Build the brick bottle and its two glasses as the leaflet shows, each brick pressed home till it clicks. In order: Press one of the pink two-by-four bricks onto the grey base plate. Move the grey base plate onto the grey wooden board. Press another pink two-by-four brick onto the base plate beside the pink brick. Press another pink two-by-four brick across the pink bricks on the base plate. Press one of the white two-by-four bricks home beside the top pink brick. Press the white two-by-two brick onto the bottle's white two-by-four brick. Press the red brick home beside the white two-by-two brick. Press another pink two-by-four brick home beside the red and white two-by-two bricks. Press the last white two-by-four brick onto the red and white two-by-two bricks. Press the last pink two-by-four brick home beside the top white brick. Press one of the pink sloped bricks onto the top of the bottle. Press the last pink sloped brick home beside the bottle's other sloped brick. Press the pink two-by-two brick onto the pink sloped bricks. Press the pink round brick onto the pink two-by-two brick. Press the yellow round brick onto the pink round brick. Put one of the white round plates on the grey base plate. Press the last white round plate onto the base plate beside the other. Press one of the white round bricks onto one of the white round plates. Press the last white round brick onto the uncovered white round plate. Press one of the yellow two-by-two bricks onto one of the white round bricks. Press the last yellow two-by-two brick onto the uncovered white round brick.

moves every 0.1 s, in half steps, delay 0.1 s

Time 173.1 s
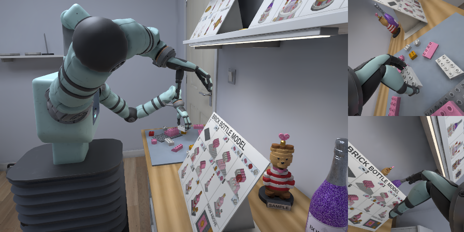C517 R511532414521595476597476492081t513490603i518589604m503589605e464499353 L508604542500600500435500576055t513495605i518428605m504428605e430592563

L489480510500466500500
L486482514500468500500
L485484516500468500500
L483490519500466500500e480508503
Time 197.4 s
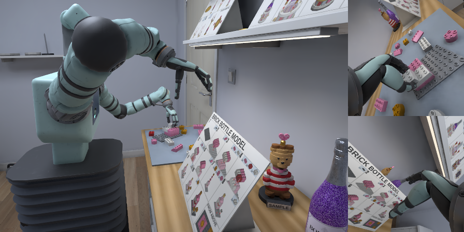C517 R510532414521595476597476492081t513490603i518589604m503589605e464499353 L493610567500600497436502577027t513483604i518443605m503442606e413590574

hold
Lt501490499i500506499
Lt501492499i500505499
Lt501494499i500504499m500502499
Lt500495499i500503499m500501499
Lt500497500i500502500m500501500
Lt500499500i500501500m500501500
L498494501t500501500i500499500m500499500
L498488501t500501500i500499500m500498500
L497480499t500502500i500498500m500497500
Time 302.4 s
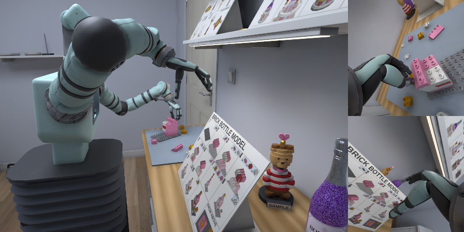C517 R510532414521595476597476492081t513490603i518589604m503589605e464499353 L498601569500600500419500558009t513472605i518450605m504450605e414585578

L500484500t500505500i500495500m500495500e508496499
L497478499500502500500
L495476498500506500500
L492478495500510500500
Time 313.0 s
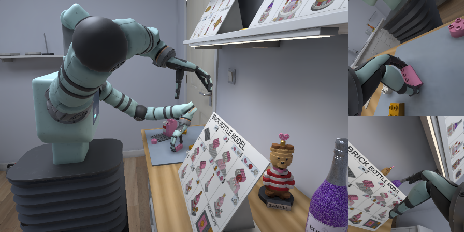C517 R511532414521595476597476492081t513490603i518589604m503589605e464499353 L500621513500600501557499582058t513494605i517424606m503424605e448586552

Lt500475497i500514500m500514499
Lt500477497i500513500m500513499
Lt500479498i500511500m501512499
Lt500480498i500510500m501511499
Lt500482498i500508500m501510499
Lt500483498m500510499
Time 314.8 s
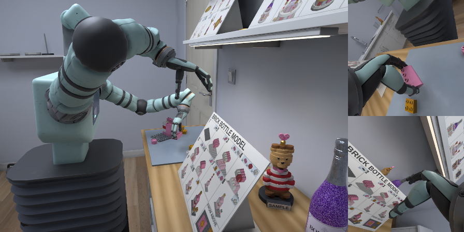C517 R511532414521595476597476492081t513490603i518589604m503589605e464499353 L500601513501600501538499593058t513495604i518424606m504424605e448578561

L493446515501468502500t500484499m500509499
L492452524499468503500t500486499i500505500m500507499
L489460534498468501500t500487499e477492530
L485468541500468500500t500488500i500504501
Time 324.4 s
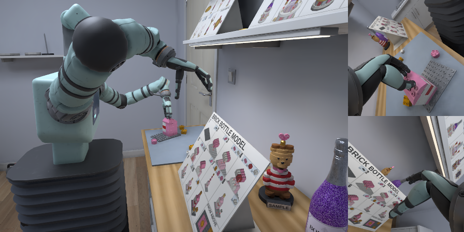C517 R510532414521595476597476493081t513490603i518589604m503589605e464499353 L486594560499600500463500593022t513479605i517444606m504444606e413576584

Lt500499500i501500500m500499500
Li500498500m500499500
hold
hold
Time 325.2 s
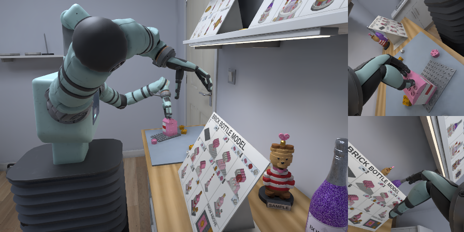C517 R510532414521595476597476492081t513490603i518589604m503589605e464499353 L486596561499600500463499593019t513476604i517445605m504445605e413577584

L498508501
L498510501
L497516499t500501500
L498522501m500499501
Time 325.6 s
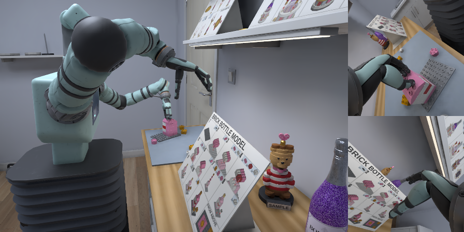C517 R510532414521595476597476492081t513490603i518589604m503589605e464499353 L486597560500600501463499593019t513477605i517445605m504446604e412578583

L499524503
L497528503m500497502
L497530503
Lt501495499i500503499m500499500
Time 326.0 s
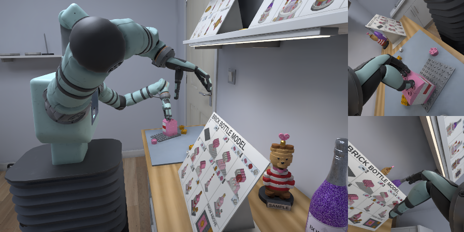C517 R510532413521595476597476492081t513490603i518589604m503589605e464499353 L486597560500600502463498593019t512477604i517445605m503446604e412578583

Lt502490498i500506498m500501500
Lt503484496i500509497m500503499
Lt503481495i500509497m500505499
Lt503484496i500505499
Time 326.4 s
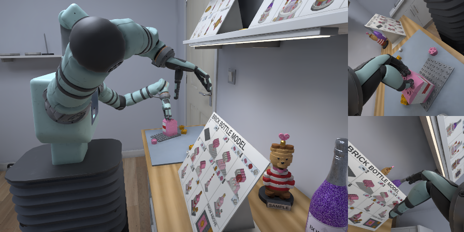C517 R510532414521595476597476492081t513490603i518589604m503589605e464499353 L485598560500600502463498593004t513467601i517454602m503447602e412578583

Lt501493498m500502501
Lt500502501i500499501m500497505
Lt499508503i500496501m500494506
Lt499510503i500495501m500493506
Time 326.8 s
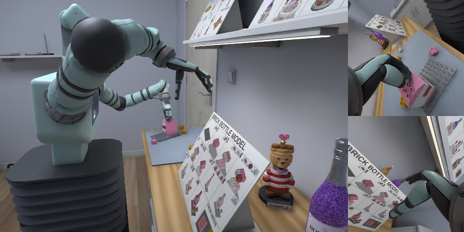C517 R510532413521595476597476492081t513490603i518589604m503589605e464499353 L486599560501600501463500593000t514462600i518452603m504452599e412579583

Lt499511503i500495501
L498516507501500502500t498511503m500492505
Lt497511504i500497501
Lm500492506
L496508508t497511504
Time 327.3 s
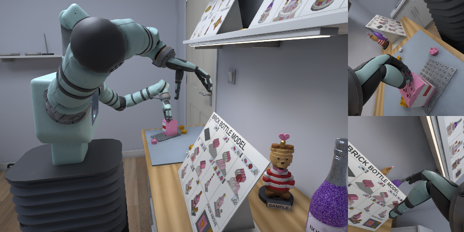C517 R510532413521595476597476492081t513490603i518589604m503589605e464499353 L486599560501600501463500593003t516465601i518446605m504452599e412579583

L498498507t497510503i500501500m500494505
L499490504
L499484503t497508502i500499500m500495503
L497486499i500499500
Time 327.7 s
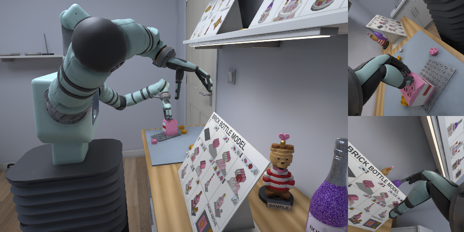C517 R511532414521595476597476493081t513490603i518589604m503589605e464499353 L486597561500600501463499593013t514472603i518446605m504447604e412577584

L497492497t499504501i500498501m500498501
Li500499500
hold
L499496498t500502500i500499500m500498500
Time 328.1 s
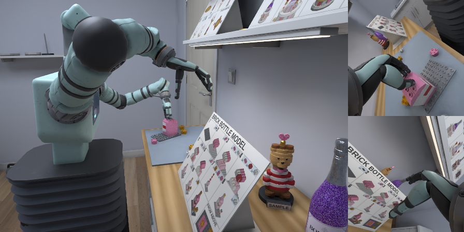C517 R510532414521595476597476492081t513490603i518589604m503589605e464499353 L486596561500600501463499593020t513477605i518445605m504445605e412577584

L507480491t500507500i500493500m500493500e516496498
L519462481t500512500i500488500m500488500
L540466464500502500500t500511500i500489500m500489500
L561480450
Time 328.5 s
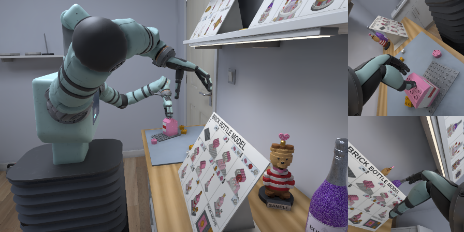C517 R510532414521595476597476492081t513490603i518589604m503589605e464499353 L489591558500600501464499593037t513485605i518436605m504436605e419574584

L569490443500502500500
L568492440499502498500e576504458
L564494436499502498500
L564496436499502498500
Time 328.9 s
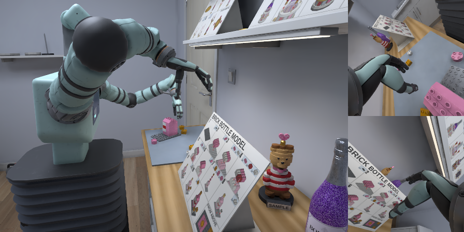C517 R511532414521595476597476492081t513490603i518589604m503589605e464499353 L504590545499600500466499594046t513490605i518432605m504431605e435574576

L562498437
L562498435501502497500
L566500434
L570502434499502498500e566490429
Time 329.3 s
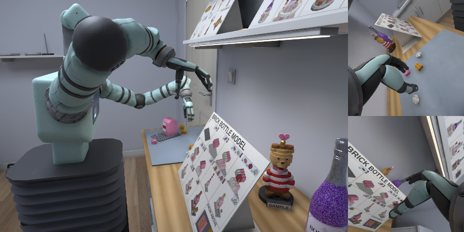C517 R510532414521595476597476492081t513490603i518589604m503589605e464499353 L518590531499600501467499595046t513490605i518432605m504431605e449571564

L568506435499504498500
L566514436
L562526442
L553540447501502496500
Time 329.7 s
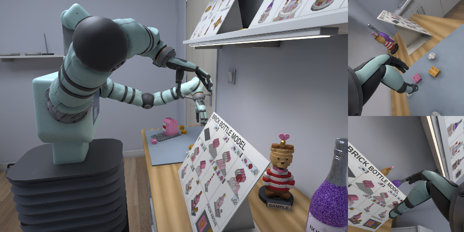C517 R511532414521595476597476492081t513490603i518589604m503589605e464499353 L534593517498600500469499595046t513490605i518432605m504431605e462567548

L536560464
L517574481
L504566494499500498500
L498550501
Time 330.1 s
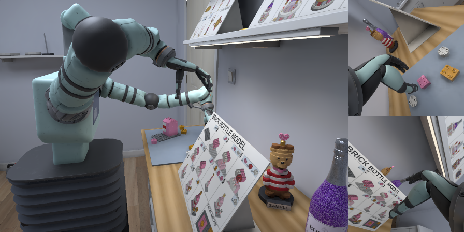C517 R511532414521595476597476492081t513490603i518589604m503589605e464499353 L541606510499600500471500596046t513490605i518432605m504431605e465568539

L496526501
hold
L496500501
hold
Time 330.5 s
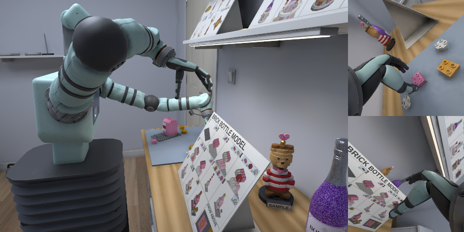C517 R511532414521595476597476492081t513490603i518589604m503589605e464499352 L541612510500600500471500596046t513490605i518432605m504431605e465569538

hold
hold
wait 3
L496508501
L496522499
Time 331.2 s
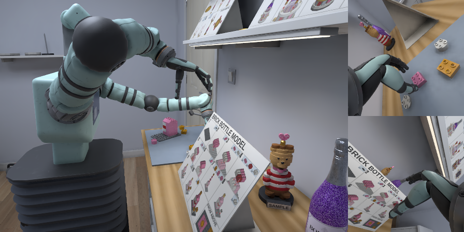C517 R511532414521595476597476492081t513490603i518589604m503589605e464499352 L541612511500600500471500596046t513490605i518432605m504431605e465569538

L493530498
L489534500502500499500
L492526501
L494516500
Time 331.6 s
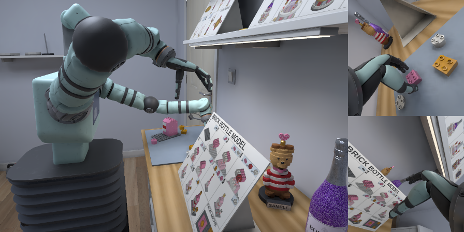C517 R511532414521595476597476492081t513490603i518589604m503589605e464499352 L540620511500600501470499596046t513490605i518432605m504431605e464572537

hold
L496500499
hold
hold
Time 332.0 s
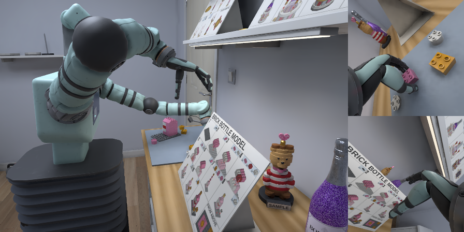C517 R511532414521595476597476492081t513490603i518589604m503589605e464499352 L540621510500600501470499596046t513490605i518432605m504431605e464572537

hold
hold
L494496502
L495496504
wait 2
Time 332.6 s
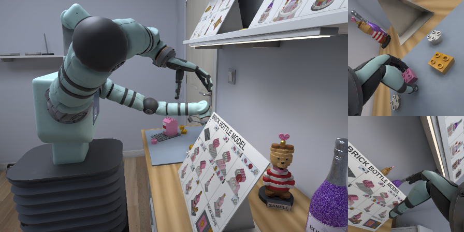C517 R511532414521595476597476492081t513490603i518589604m503589605e464499352 L540621511500600501470499596046t513490605i518432605m504431605e463572537

hold
Lt500494500i500505500m500506500
Lm500510500
Li500505500m500505500
Lt500495500i500505500m500505500
Lt500496500i500505500
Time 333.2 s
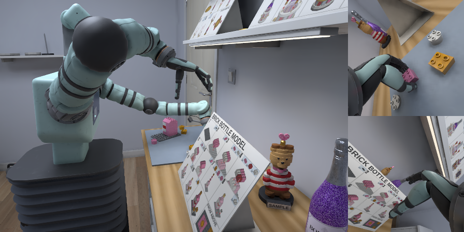C517 R511532414521595476597476492081t513490603i518589604m503589605e464499352 L540621511500600501470499596034t513485605i518437605m504439605e463572537

Lt500499500i500501500m500501500
Lt500491498i500505499m500503499
Lt501481495i500511497m500506498
Lt502478493i500514496m500508497
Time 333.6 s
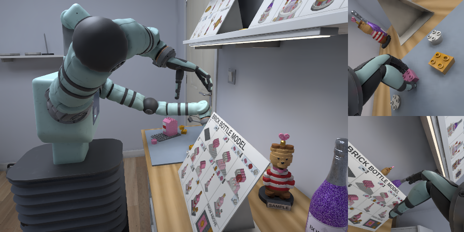C517 R511532414521595476597476492081t513490603i518589604m503589605e464499352 L540621511500600501470499596028t513481604i518440605m504440605e463572537

Lt502482495i500512497
Li499512497m500508498
Lt501484496i499511497m500507498
Lt501486497i499509498
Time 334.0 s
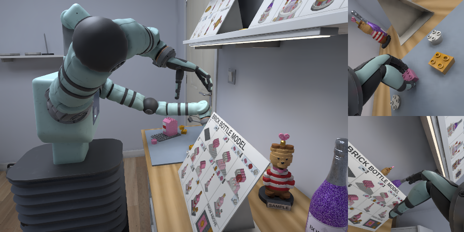C517 R511532414521595476597476492081t513490603i518589604m503589605e464499352 L540621511500600501470499596026t513480604i518441605m504441605e463572537

Lt500489498i500507499m500505499
Lt500490498
Lt500491498i500506499m500504499
Lt500493498i500504499m500503499
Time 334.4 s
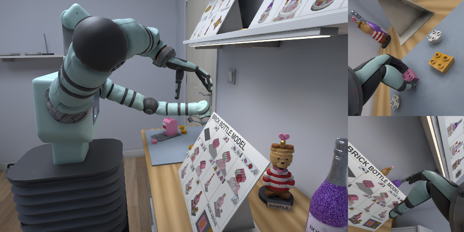C517 R511532414521595476597476492081t513490603i518589604m503589605e464499352 L540621511500600501470499596027t513481605i518441605m504441605e463572537

Lt500494499i500503499
L496484499t500495499
L496458499t501492498i500504499
L498434501t501489498i500506499m500504499
